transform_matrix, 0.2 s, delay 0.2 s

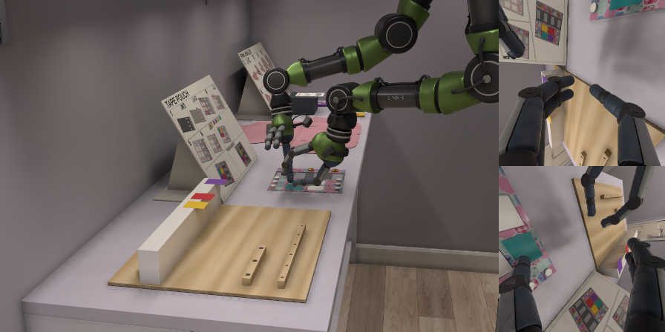R 500 109 87, -25 77 -59, 7 62 78, 126, tips 0 -86 140, 12 74 147, -12 74 147. L 436 195 80, 76 16 -63, -62 -14 -77, 22, tips 0 20 146, 12 -19 147, -12 -19 146. Base. Camera -82 1583 562, 40 -87 -29, -91 -41 -3
right matrix: -0.967 0.074 -0.245 0.500 -0.147 0.623 0.768 0.109 0.209 0.778 -0.592 0.087; gripper: 0.126; thumb: 0.000 -0.086 0.140; index: 0.012 0.074 0.147; middle: -0.012 0.074 0.147
left matrix: 0.209 -0.618 0.758 0.436 -0.978 -0.138 0.157 0.195 0.007 -0.774 -0.633 0.080; gripper: 0.022; thumb: 0.000 0.020 0.146; index: 0.012 -0.019 0.147; middle: -0.012 -0.019 0.146
base: 0.000 0.000 0.000

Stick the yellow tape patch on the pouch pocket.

right matrix: -0.966 0.074 -0.246 0.501 -0.149 0.622 0.769 0.105 0.210 0.780 -0.590 0.075; thumb: 0.000 -0.075 0.146; index: 0.012 0.073 0.146; middle: -0.012 0.073 0.146
left matrix: 0.202 -0.436 0.877 0.452 -0.979 -0.090 0.181 0.333 0.000 -0.896 -0.445 0.085
